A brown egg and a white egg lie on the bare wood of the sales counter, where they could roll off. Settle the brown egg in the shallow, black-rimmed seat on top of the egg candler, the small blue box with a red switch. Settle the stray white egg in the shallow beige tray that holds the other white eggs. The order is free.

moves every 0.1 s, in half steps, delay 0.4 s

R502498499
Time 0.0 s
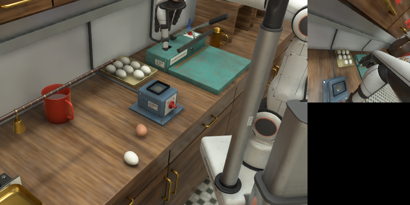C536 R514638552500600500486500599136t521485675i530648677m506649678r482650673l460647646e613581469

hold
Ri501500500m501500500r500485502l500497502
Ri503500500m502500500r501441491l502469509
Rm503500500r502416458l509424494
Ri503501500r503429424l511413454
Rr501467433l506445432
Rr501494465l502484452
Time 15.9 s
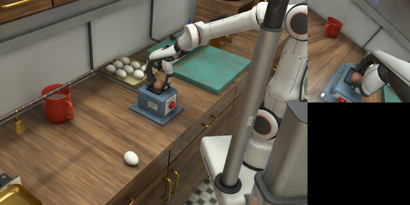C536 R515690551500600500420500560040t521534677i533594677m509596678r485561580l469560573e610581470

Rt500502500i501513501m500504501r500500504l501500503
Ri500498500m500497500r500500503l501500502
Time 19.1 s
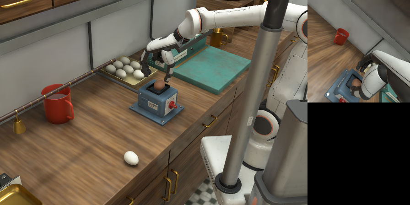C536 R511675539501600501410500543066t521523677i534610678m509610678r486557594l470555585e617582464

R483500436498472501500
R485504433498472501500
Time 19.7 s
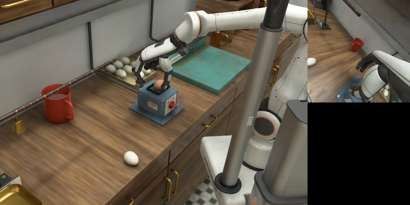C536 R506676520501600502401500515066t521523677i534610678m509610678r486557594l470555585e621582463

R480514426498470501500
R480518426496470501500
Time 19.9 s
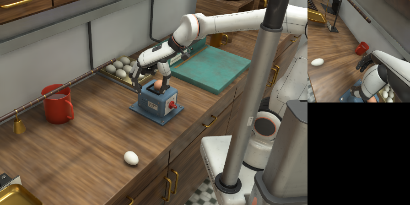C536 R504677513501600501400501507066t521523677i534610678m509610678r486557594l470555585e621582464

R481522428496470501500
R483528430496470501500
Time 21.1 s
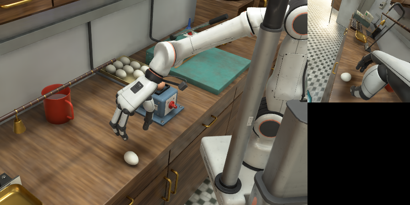C536 R492695473500600501419501442066t521523677i534610678m509610678r486557594l470555585e605581473

R499522492498484501500
R501516496498488501500
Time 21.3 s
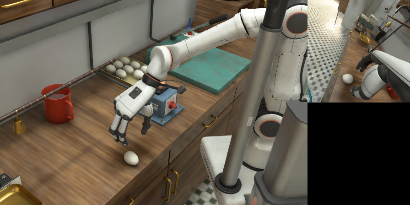C536 R492698471500600501423501436066t521523677i534610678m509610678r486557594l470555585e601581474

R501514497498490501500
R499508498498492501500
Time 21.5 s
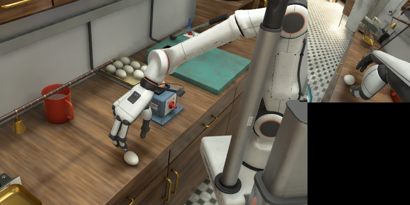C536 R491701469500600501428501430066t521523677i534610678m509610678r486557594l470555585e597581475

R500504500
hold
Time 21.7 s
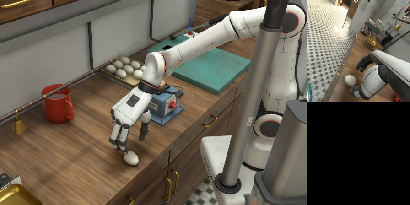C536 R491702469500600500431500428066t521523677i534610678m509610678r486557594l470555585e595582476

R503498501
hold
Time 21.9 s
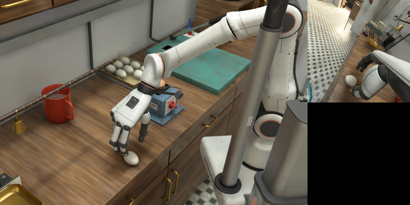C536 R491704469500600500433500426066t521523677i534610678m509610678r486557594l470555585e593582476

hold
R500504500t500503500i500497500m500498500
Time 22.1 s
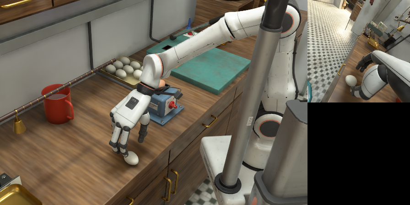C536 R491704469500600500433500426066t521523677i534610678m509610678r486557594l470555585e592582476

R499510498i500499500m500499500
R499518498t500507500i500497500m500498500r500501497l501500497
R500524500500498500500t500499500i500501500m500501500r500500501l501500500
R500530500t500503500i500498500m500498500r500500499l500500499
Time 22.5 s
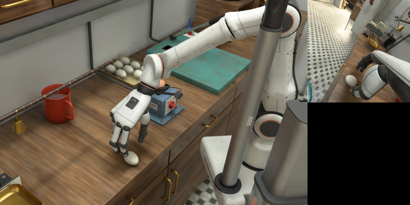C536 R491704469500600500433500426066t521523677i534610678m509610678r486557594l470555585e592582476

R500530500t500499500i500499500r500500502l500500502
R502530499501498502500l500500501
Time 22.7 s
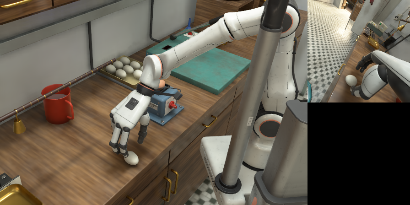C536 R490705468500600500433500426062t521525677i534608678m509609678r486557594l470555585e591583477

R504528499t500499500
R504524499
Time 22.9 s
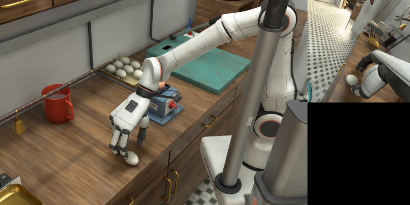C536 R490709468500600500434500425061t521527677i534608678m509609678r486557593l470555584e588583477

R502516499
R500506500
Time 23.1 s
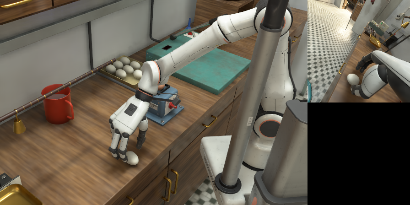C536 R490712468500600500434500425059t521527677i534607678m509607678r486557593l470555584e586584478

R500502500500500500500
hold
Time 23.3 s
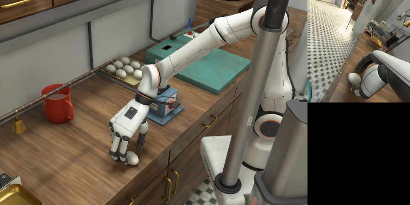C536 R490715468500600500435500424059t521527677i534607678m509607678r486557594l470555585e584584478

R503498501
Rt500503500i500498500m500498500
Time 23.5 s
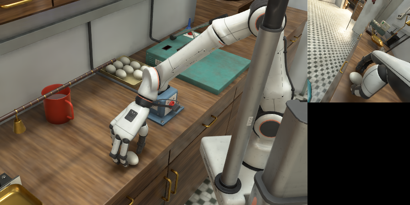C536 R490717468500600500435500424059t521526677i534607678m509607678r486557594l470555585e583584478

Rt500505500i500495500m500496500
Rm500496500
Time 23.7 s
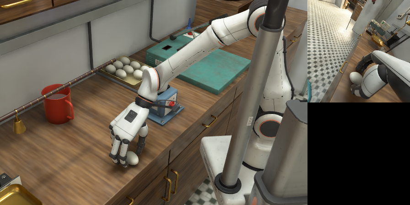C536 R490717468500600500435500424059t521526677i534607678m509607678r486557594l470555585e583584478

Rt500504500i500495500m500496500
Rt500504500i500495500m500496500
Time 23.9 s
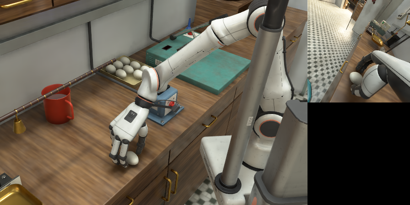C536 R490717468500600500435500424059t521527677i534606678m509607678r486557594l470555585e583584478

Rt500504500m500496500
Rt500504500i500495500m500496500
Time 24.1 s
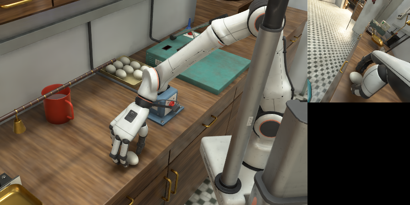C536 R490717468500600500435500424053t521530677i534604678m509604678r486557594l470555585e583584478

Rt500504500i500495500m500496500
Rt500505500m500496500
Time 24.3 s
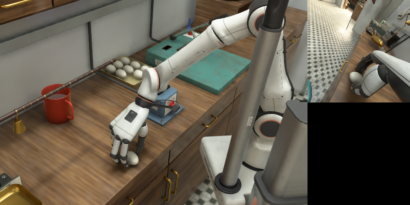C536 R490717468500600500435500424049t522532677i534601678m509602678r486557594l470555585e583584478

Rt500499500i500501500m500496500
Rt500499500i500501500m500496501
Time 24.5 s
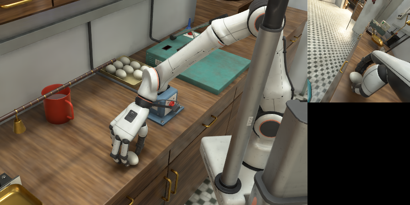C536 R490717468500600500435500424043t522534677i534598678m509600678r486557594l470555585e583584478

Rt500504499i500497500m500499500r500500499l500500499
Rt500510498i500495499m500499499r500500496l500501497
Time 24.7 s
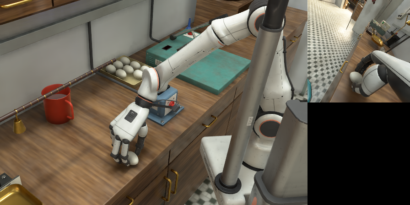C536 R490717468500600500435500424040t522535677i534596678m509597678r486557594l470555585e583584478

Rt500508499i500497500m500500499l501500496
Ri499497499r500500496l501501496
Rt501506499m500498499r500500496l501501496
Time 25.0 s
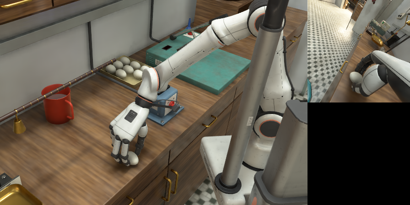C536 R490717468500600500435500424040t522534677i534596678m509595679r486557594l470555585e583584478

Rr500500496
Rr500501496l500501497
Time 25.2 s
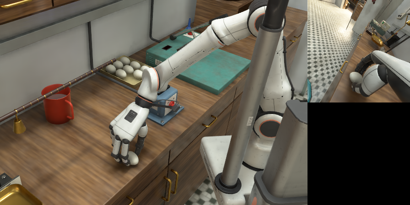C536 R490717468500600500435500424038t521536677i534595678m509596678r486557592l469556583e583584478

Rr499501497l500501497
R502498499r499501497l500501497
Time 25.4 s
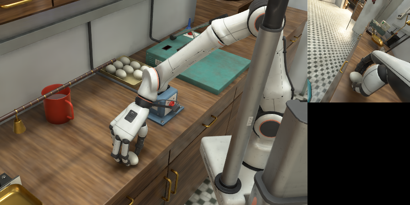C536 R490717468500600500435500424038t521537677i534595678m509596678r486557589l470556580e583584478

R502494499r499501497
R502488499t501507498i500496499m500497499r500502498
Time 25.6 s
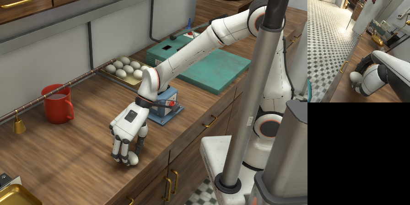C536 R490717468500600500435500424038t521536677i534595678m509596678r486557587l470557578e583584478

R501480502r500502498l500500499
R501476504t501507499
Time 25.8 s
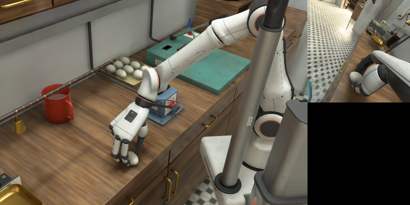C536 R490717468500600500435500424038t521536677i534595678m509596678r486558585l470558576e583584478

R504472505
R506470506500502500500t501508499r500501498l501501499
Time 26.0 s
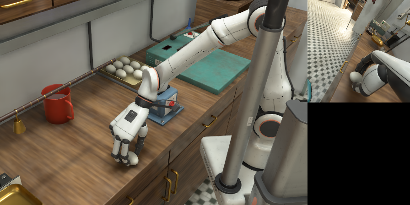C536 R490716468500600500435500424038t521537677i534595678m509596678r486559583l469558575e584584478

R508466510500504500500l501501498
R507464515498506501500
